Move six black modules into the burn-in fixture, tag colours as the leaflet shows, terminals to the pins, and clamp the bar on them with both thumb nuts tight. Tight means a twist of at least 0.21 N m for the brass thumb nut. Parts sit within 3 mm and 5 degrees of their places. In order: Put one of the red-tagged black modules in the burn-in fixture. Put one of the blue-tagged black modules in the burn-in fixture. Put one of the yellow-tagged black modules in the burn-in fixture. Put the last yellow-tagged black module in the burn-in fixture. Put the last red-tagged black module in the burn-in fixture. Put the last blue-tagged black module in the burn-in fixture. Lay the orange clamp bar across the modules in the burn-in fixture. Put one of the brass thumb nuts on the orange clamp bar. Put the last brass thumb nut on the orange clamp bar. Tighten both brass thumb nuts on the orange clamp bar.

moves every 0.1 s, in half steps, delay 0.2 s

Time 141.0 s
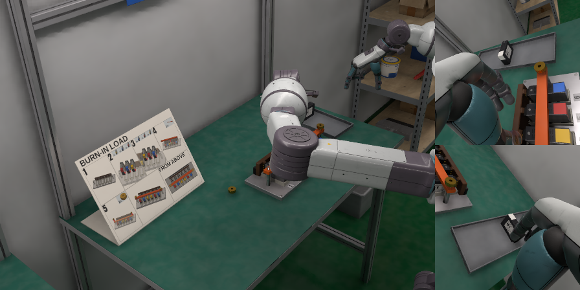C532 R639744744500600500401500511072t521495654i521620655m509555592e772709715 L560748676501600500485500401043t521474653i534410655m509410654e543689541

L440500454500420502500
L440502456500422502500
L438502456498420502500e508462490
L440502456498420502500e508466500
L442500458498420502500e508472512
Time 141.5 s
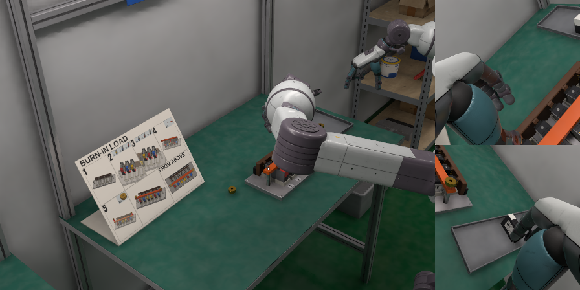C532 R639744744500600500401500511072t521495654i521620655m509555592e772709715 L544748664502600501554500416043t521474653i534410655m509410654e544676528

L442502456496420502500e506482518
L440500456496420502500e506484524
L438500454496420502500e506488530
L438502454496420502500e506490534
L436502452496422502500e506492534
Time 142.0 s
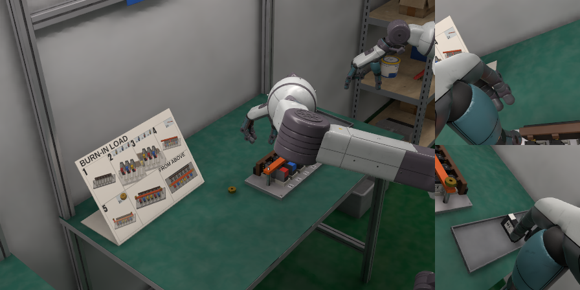C532 R639744744500600500401500511072t521495654i521620655m509555592e772708715 L529748652502600502596499474043t521474653i534410655m509410654e545670529

L436502452496422502500e504502538
L434508450496422500500e502510536
L434520450496422500500e500520540
L438542454496424500500e496538542
L448564462496426500500e496550548
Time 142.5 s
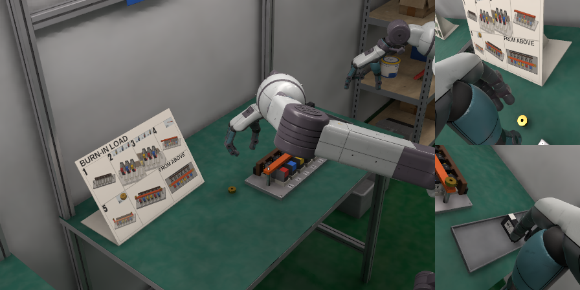C532 R639744744500600500401500511072t521495654i521620655m509555592e772708715 L512748639501600503590498543043t521474653i534410655m509410654e546670536

L466580476496434500500
L484588488496444500500
L498578496496460500500
L502562498498474500500
L502534500e502518514
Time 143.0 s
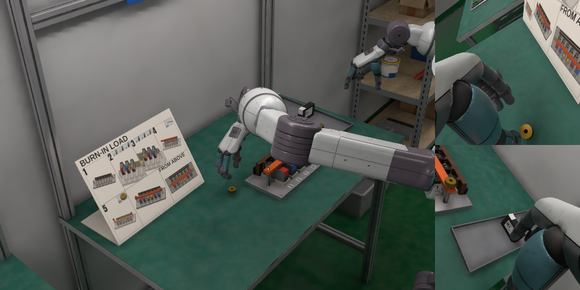C532 R638744744500600500401500511072t521495654i521620655m509555592e772708715 L502766631500600502551499586043t521474653i534410655m509410654e545683546

L502512500
L502500500
hold
hold
hold
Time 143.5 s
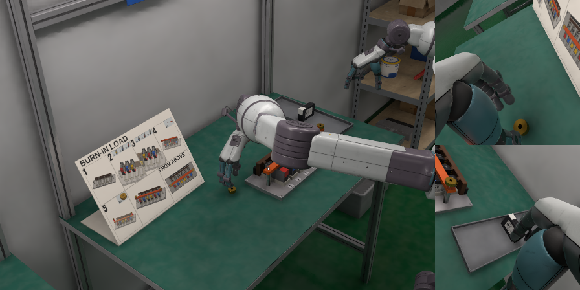C532 R639744744500600500401500511072t521495654i521620655m509555592e772708715 L502773631500600501544499590043t521474653i534410655m509410654e545689550

L498518500
L498538502498500500500
L500548502
L500544502
L500536498
